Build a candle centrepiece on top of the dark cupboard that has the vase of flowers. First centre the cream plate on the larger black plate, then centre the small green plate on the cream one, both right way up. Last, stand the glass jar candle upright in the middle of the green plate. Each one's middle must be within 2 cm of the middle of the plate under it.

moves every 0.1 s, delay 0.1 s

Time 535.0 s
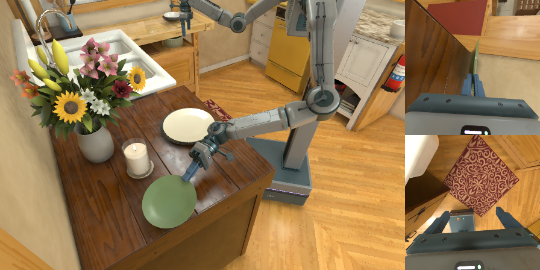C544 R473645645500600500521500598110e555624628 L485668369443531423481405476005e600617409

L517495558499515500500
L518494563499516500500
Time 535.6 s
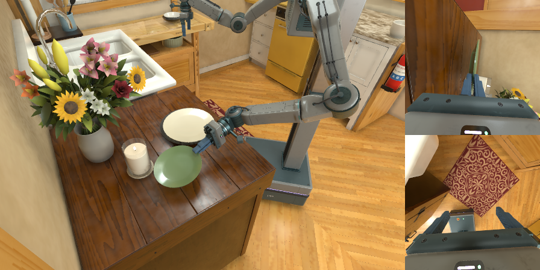C544 R473645646500600500521500598110e555624628 L494666404423531444473405484005e613611406

L514491567500518500500
L514491569500519500500
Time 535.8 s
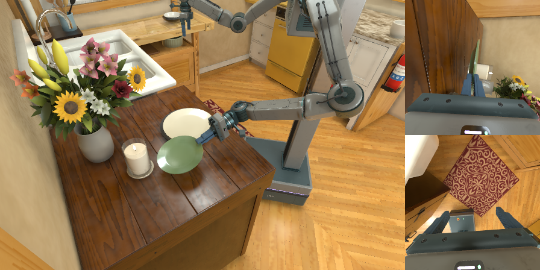C544 R473645645500600500521500598110e555624628 L496664416418532453471405486005e617611406

L513492569500520501500
L513493569500520501500
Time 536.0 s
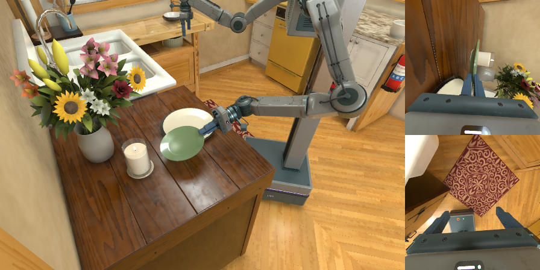C544 R473645645500600500521500598110e555624628 L498663429413532464469405490005e621614408

L512497566501520500500
L512501563501520499500
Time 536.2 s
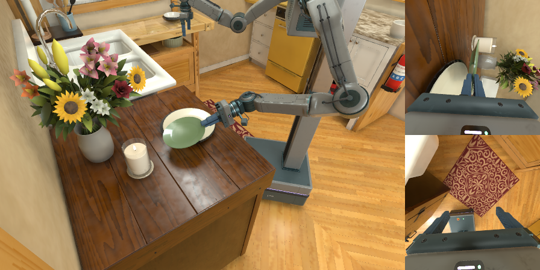C544 R473645646500600500521500598110e555624628 L500663441409533475468406493005e625617411

L510506553501518499500
L509510541501515498500
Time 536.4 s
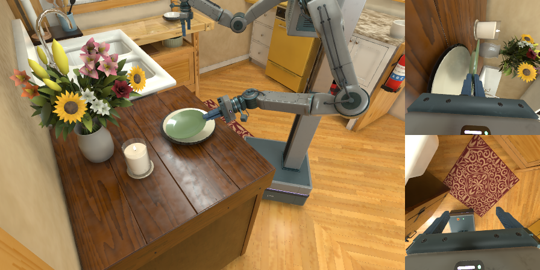C544 R473645646500600500521500598110e555624628 L502664451407534486466406497005e628621414

L506514525501510497500
L504517514501505497500
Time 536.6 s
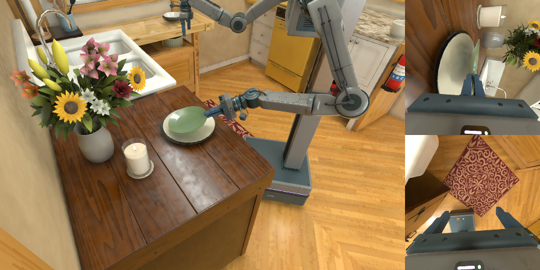C544 R473645646500600500521500598110e555624628 L503667457407536494464407499005e630623417

L502518505500502496500
L502516502500501496500
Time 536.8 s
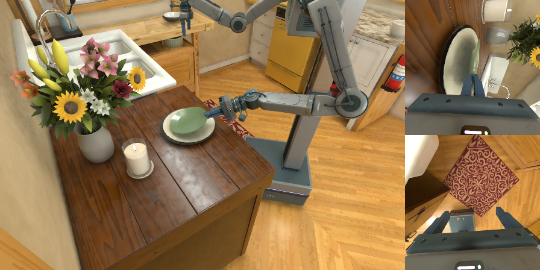C544 R473645645500600500521500598110e555624628 L503670458408538495462408499005e631624418

L502512501500500497500
L502508501
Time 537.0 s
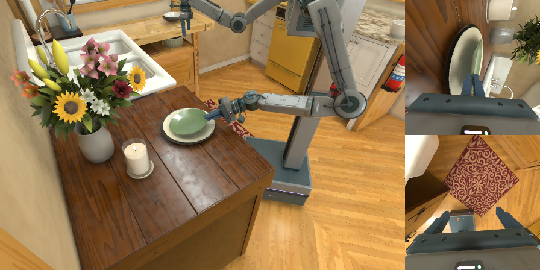C544 R473645645500600500521500598110e555624628 L503673458409541495459409499004e631627421

L502504501500500499500
hold
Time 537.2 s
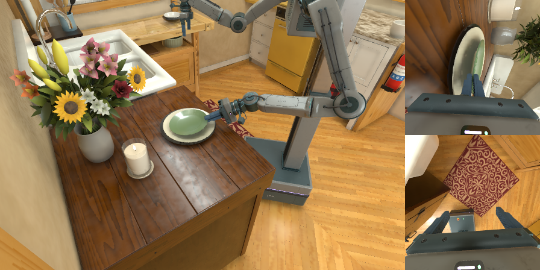C544 R473645646500600500521500598110e555624628 L503674458409541495459409499004e632628422

L501500500
hold
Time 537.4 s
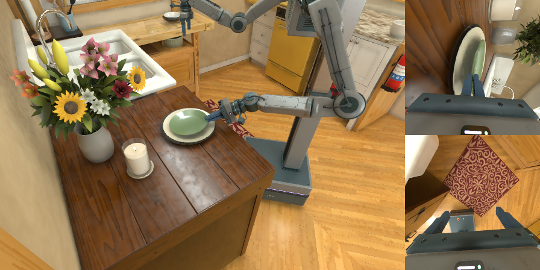C544 R473645646500600500521500598110e555624628 L503674458409541495459409499004e632628422

hold
L501500500501500499522
hold
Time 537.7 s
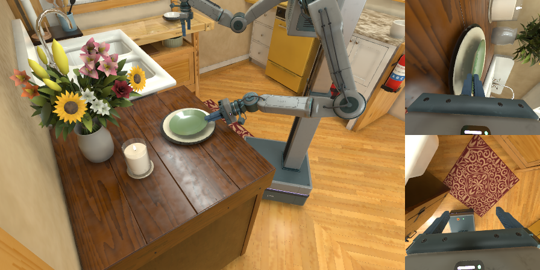C544 R473645646500600500521500598110e555624628 L503675458409541495459409499004e632628422

hold
hold
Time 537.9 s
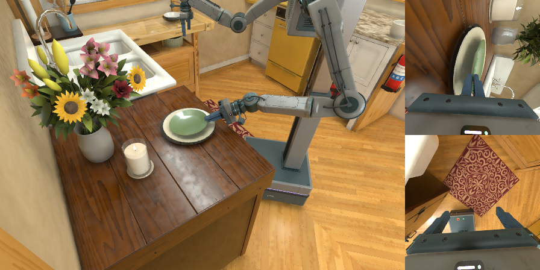C544 R473645646500600500521500598110e555624628 L503675458409541496459409498004e632628422

hold
hold
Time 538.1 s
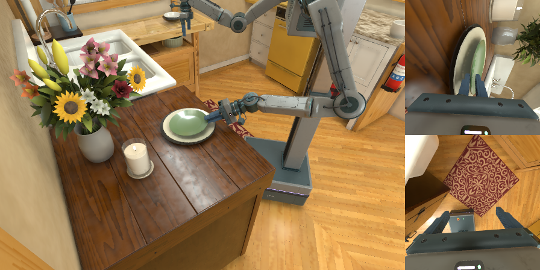C544 R473645646500600500521500598110e555624628 L503675458409542496458409498026e631628421

hold
hold
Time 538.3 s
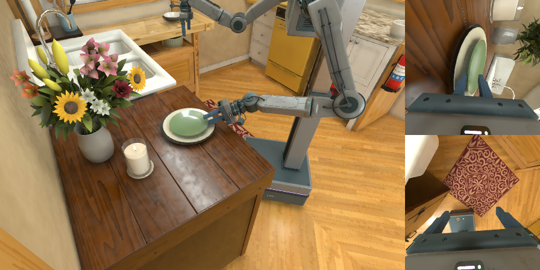C544 R473645645500600500521500598110e555624628 L503675458409542496458409498026e631628421

L506496501
L512495501
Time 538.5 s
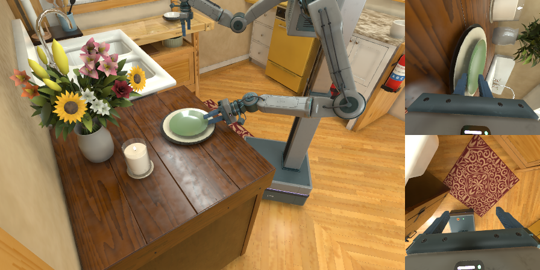C544 R473645646500600500521500598110e555624628 L503675458409542496458409498026e631627421

L520492501499500500500
L525489500497500499504
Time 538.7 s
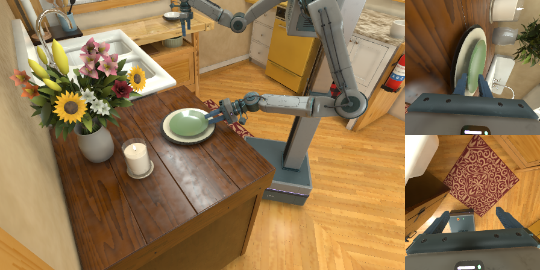C544 R473645646500600500521500598110e555624628 L506674458409542496458409498026e633625420

L522485497493501498500
L514481494489502497516
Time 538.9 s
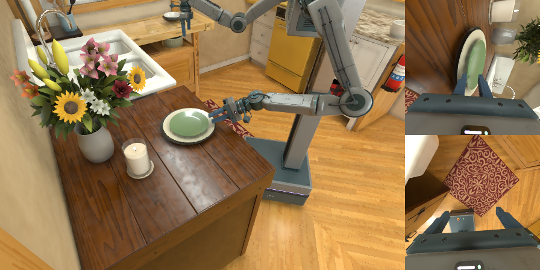C544 R473645645500600500521500598110e555624628 L510672458410543495457410500026e634623418

L501479489485503496500
L489479485482503494526
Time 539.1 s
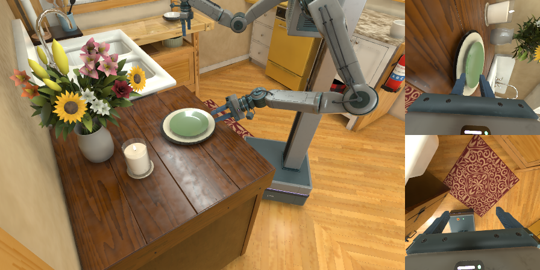C544 R473645646500600500521500598110e555624628 L512668456411545492455411510042e632615412

L480480481480503494500
L475481479479503494516
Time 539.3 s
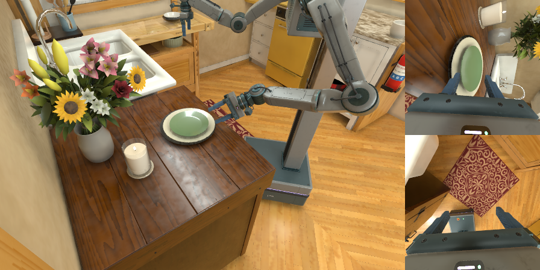C544 R473645646500600500521500598110e555624628 L508665452413547489451415521058e625611407

L473483477479503494500
L471485476479503494517
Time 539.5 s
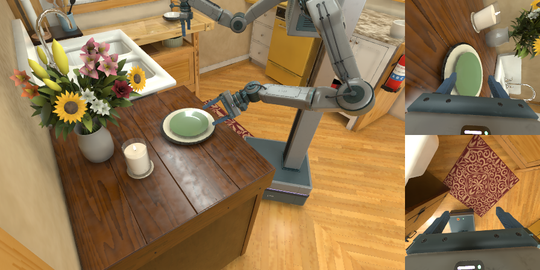C544 R473645645500600500521500598110e555624628 L503662448414549484449421533074e619608404

L470487475479503494500
L469490473479503494514
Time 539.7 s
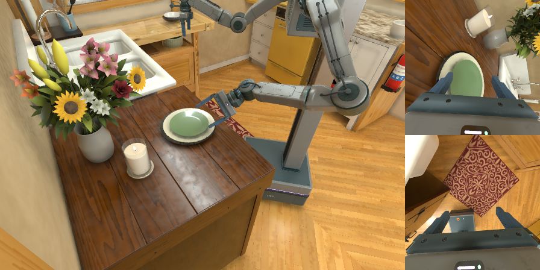C544 R473645645500600500521500598110e555624628 L497660443416550479446428544091e614607403

L468492472479504493500
L467495470479504493505
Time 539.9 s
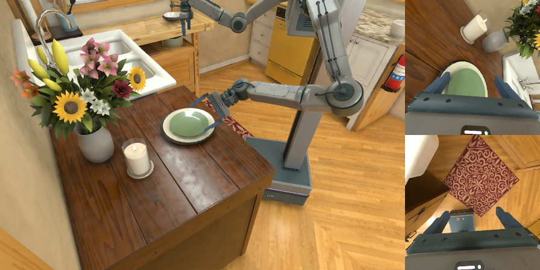C544 R473645646500600500521500598110e555624628 L491659438418551475444437555106e610608404

L467496470479504493500
L467497469479504493500
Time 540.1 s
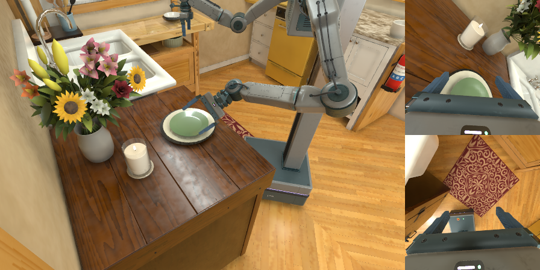C544 R473645645500600500521500598110e555624628 L485658432419551470443448564110e607611405

L467498469480504493500
L467498469480504493500
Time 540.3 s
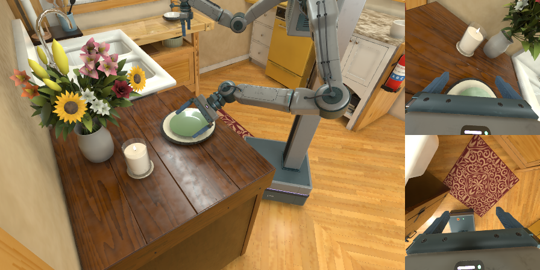C544 R473645645500600500521500598110e555624628 L480658428421551467443456570110e605612406

L467499469480504493500
L466500469480504492500
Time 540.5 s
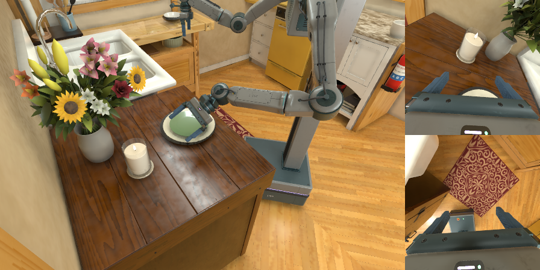C544 R473645646500600500521500598110e555624628 L474658422422550462443468576110e601616409

L467501470480504492500
L470501473482504493500
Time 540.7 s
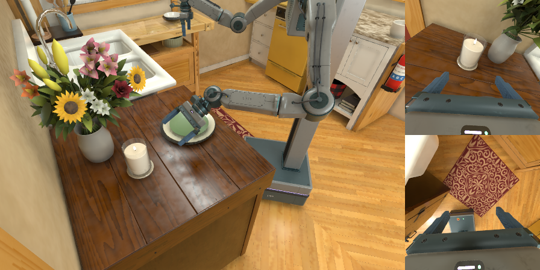C544 R473645646500600500521500598110e555624628 L466659414424549457444484581110e595622414

L477501479485503495500
L484499486490502496500
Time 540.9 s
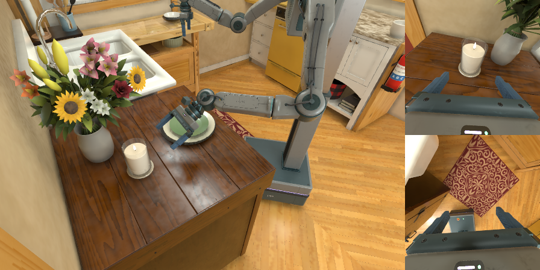C544 R473645646500600500521500598110e555624628 L461659410425548454445495584110e591625417

L492499493494501498500
hold
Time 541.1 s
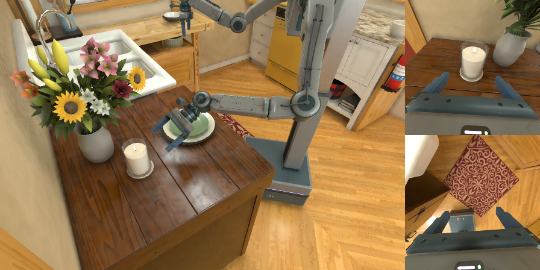C544 R473645645500600500521500598110e555624628 L459659408426548453446499584110e590626418

hold
hold
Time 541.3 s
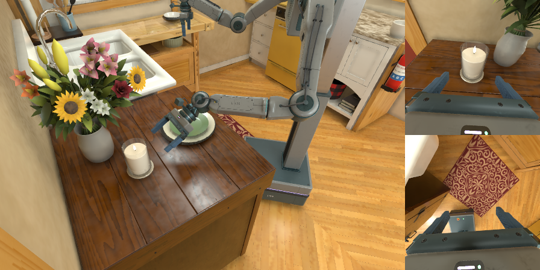C544 R473645646500600500521500598110e555624628 L458659408426547452446500584110e589627419

L495501497
L486504492
L475508485
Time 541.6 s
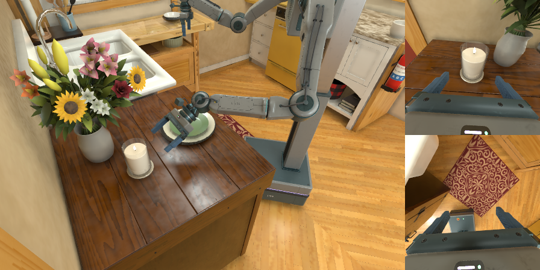C544 R473645646500600500521500598110e555624628 L458660408426547452446500584110e588627420

L468510481
L467510480
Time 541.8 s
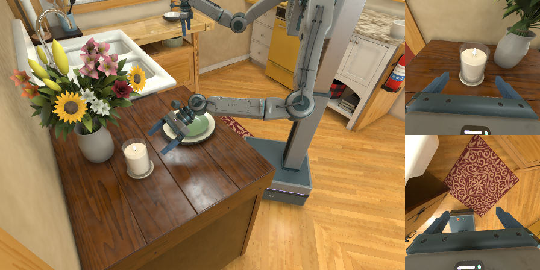C544 R473645646500600500521500598110e555624628 L454661405426547452446500584110e585629422

L470507481
L474504484
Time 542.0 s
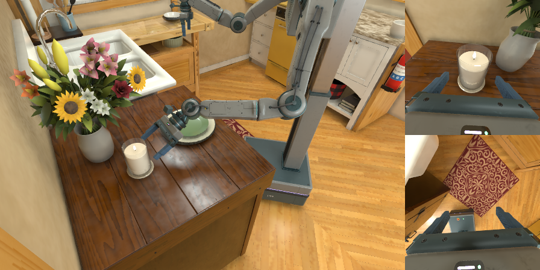C544 R473645645500600500521500598110e555624628 L446664400426547452446500584110e576631428

L478501486
L482500488
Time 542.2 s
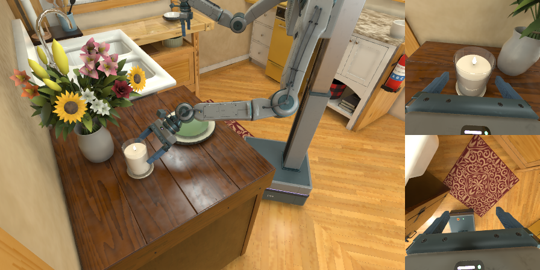C544 R473645645500600500521500598110e555624628 L441665397426547452446500584110e571631430

L486499491
hold
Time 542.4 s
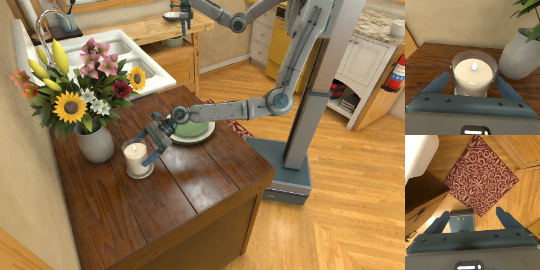C544 R473645645500600500521500598110e555624628 L438666395426547452446500584110e569630431

hold
L501498500
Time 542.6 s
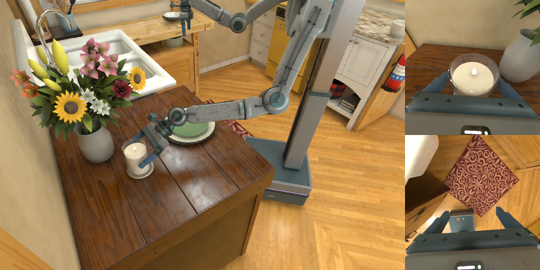C544 R473645646500600500521500598110e555624628 L436666394426547452446500584110e567630432

L501497500500500500466
hold
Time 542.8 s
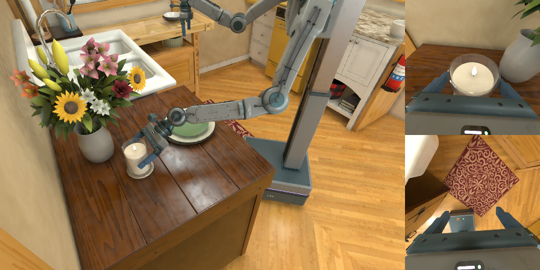C544 R473645646500600500521500598110e555624628 L436666394426547452446500584110e567630432

hold
hold
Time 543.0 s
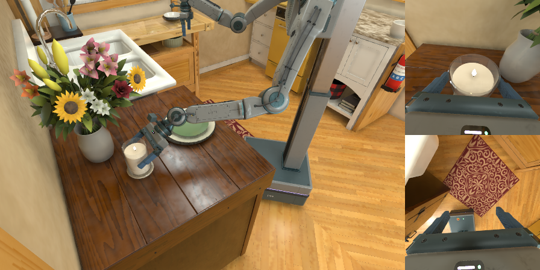C544 R473645646500600500521500598110e555624628 L436666394426547452446500584091e566630432

hold
hold
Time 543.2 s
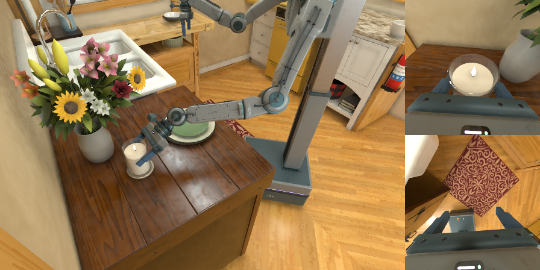C544 R473645646500600500521500598110e555624628 L436666394426547452446500584085e566630432

L502497501
L502493501
L502488501
L502479501
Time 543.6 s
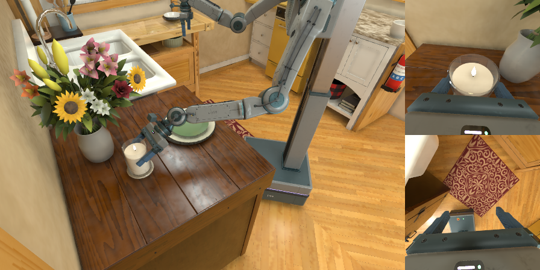C544 R473645645500600500521500598110e555624628 L436666394426547452446500584086e567630432

L502471501
L503471501
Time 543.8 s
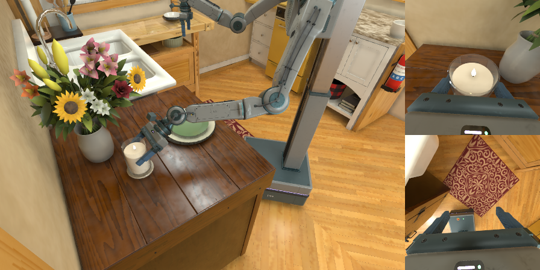C544 R473645645500600500521500598110e555624628 L436662393426548452446500584086e567628430

L502476502
L502484501
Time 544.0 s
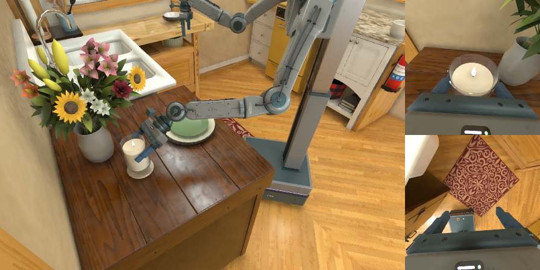C544 R473645645500600500521500598110e556624628 L436659394426548452446500584086e567628429

hold
hold
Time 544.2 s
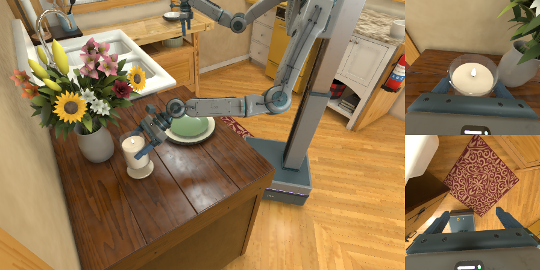C544 R473645645500600500521500598110e556624628 L436656394426548453446500584086e568627428

hold
hold
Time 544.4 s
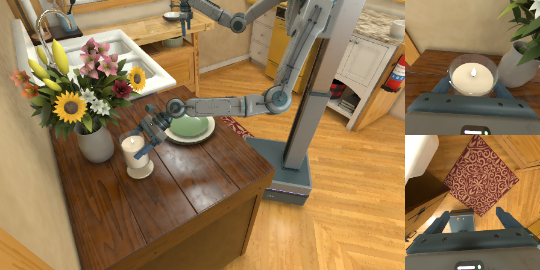C544 R473645645500600500521500598110e556624628 L436656393426548453446500584086e568627428

hold
hold
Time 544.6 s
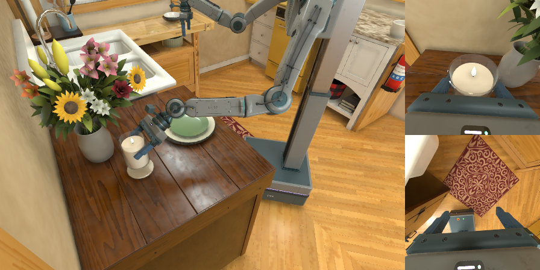C544 R473645645500600500521500598110e555624628 L436656393426548453446500584086e568627428

hold
L503496502
hold
